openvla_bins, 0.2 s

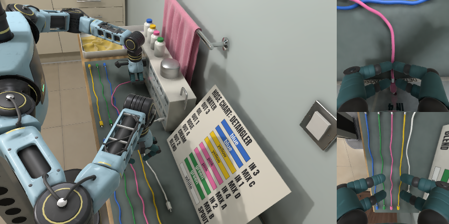R -99 147 817, -10 71 69, 94 -17 31, 24, tips 19 -20 109, 19 20 109, -19 20 109, -19 -20 109. L -156 -142 1230, -7 71 70, -26 -69 67, 0, tips 19 6 110, 19 -8 110, -19 -12 109, -19 13 108. Base. Camera 1590, 10 -71 -69

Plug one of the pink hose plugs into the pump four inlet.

128 128 128 128 128 128 55 128 128 128 128 128 128 128 128 128 128 128 128 129 127 128 128 128 128 0 128 128 128 128 128 128 128 128 128 128 128 128 128 128 128
